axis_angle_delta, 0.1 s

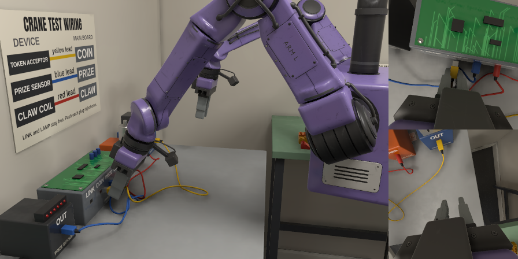R 523 -137 148, 17 4 -99, 18 -98 -1, 26. L 543 294 52, 40 11 -91, 26 -97 -1, 15. Base. Camera 31 923 433, 42 -86 -28, -90 -44 0

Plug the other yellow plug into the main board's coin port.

right position: 0.0 0.0 0.0
left position: 0.3 0.1 -0.6; rotation: 0.23 -0.97 0.01 0.2; gripper: 0.0
base: 0.0 0.0 0.0
